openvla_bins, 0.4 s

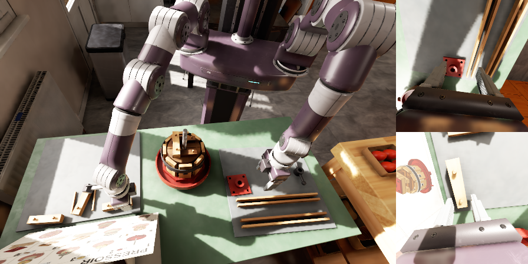R -256 249 694, -9 59 80, -25 -79 56, 42. L 240 164 693, -9 60 80, 12 80 -59, 70. Base. Camera 760, 9 -60 -80

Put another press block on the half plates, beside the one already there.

127 132 132 128 128 128 113 128 128 128 128 128 128 190 128 128 128
